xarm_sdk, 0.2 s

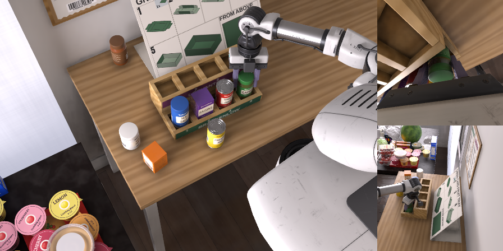R 620 -161 892, -21 15 -97, -56 -83 0, 50. Base. Camera 71 437 2067, 39 -27 -88, -57 -82 0
arm.set_servo_cartesian([619.8, -161.3, 891.9, -179.9, 15.0, -33.9])
arm.set_gripper_position(389)
base.move(0.0, 0.0, 0.0)

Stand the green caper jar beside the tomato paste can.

arm.set_servo_cartesian([619.3, -161.1, 891.9, -179.9, 15.1, -33.9])
arm.set_gripper_position(505)
base.move(-0.1, 0.0, 0.0)
